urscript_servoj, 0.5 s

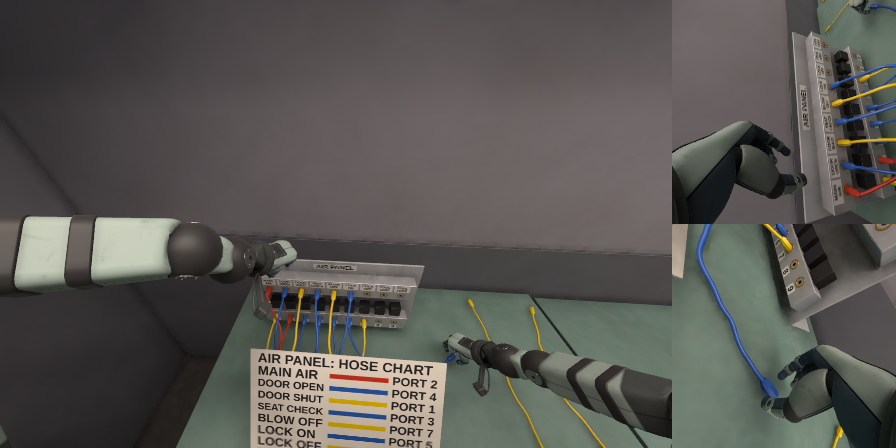R joints 90 54 38 87 -1 2 -97, 518 -323 846, 10 -10 -99, 79 62 1, 17, tips 13 19 105, 13 60 105, 5 37 62, -8 34 55. L joints 155 36 41 128 43 11 -55, 497 179 1202, 35 32 -88, -77 63 -7, 17, tips 12 -19 105, 13 -60 105, 5 -36 62, -8 -34 55. Torso joints 843. Base. Camera 142 8 1594, 81 9 -58, 11 -99 0
servoj([1.5731, 0.9411, 0.6548, 1.5121, -0.0110, 0.0336, -1.6847]) # right
rq_move(202) # right
set_thumb([0.013, 0.019, 0.105]) # right
set_index([0.013, 0.060, 0.105]) # right
set_middle([0.005, 0.037, 0.062]) # right
set_ring([-0.008, 0.034, 0.055]) # right
servoj([2.7000, 0.6352, 0.7107, 2.2362, 0.7512, 0.1907, -0.9519]) # left
rq_move(201) # left
set_thumb([0.012, -0.019, 0.105]) # left
set_index([0.013, -0.060, 0.105]) # left
set_middle([0.005, -0.036, 0.062]) # left
set_ring([-0.008, -0.034, 0.055]) # left
set_torso([0.843])
set_base([0.000, 0.000, 0.0000])

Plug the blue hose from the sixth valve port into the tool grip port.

servoj([1.5551, 0.9343, 0.6640, 1.5034, -0.0176, 0.0489, -1.6564]) # right
set_index([0.012, 0.060, 0.105]) # right
set_ring([-0.008, 0.034, 0.054]) # right
rq_move(200) # left
set_thumb([0.012, -0.018, 0.105]) # left
set_middle([0.005, -0.036, 0.063]) # left
set_ring([-0.008, -0.034, 0.054]) # left
set_base([0.000, 0.000, -0.0003])
